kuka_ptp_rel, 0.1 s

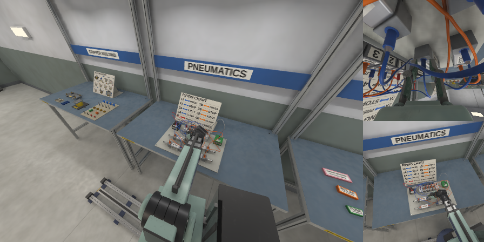R joints 94 80 32 32 33 -65 -70, 117 -588 68, 47 -32 -82, 57 82 0, 28. Torso joints 712. Base. Camera -23 88 852, 20 -74 -65, -96 -27 0

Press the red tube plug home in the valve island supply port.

PTP_REL {A1 0.48, A2 0.73, A3 -2.0, A4 -2.0, A5 -0.07, A6 -0.86, A7 -0.01}
